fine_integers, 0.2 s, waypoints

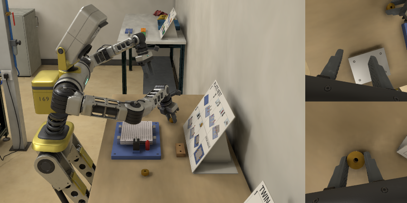R 535 118 19, 29 29 -91, 70 -71 0, 31. L 415 318 200, 30 -17 -94, -48 -88 0, 50. Base. Camera 393 -1592 869, 2 92 -40, 100 -2 1
53452,11814,1875,-27058,-11166,-5813,3062,41468,31755,20046,29144,-7480,5081,4978,0,0,0

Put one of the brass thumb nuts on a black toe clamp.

53306,11708,3225,-27060,-11160,-5819,0,41481,31741,20037,29144,-7481,5081,4978,-1,-1,-2
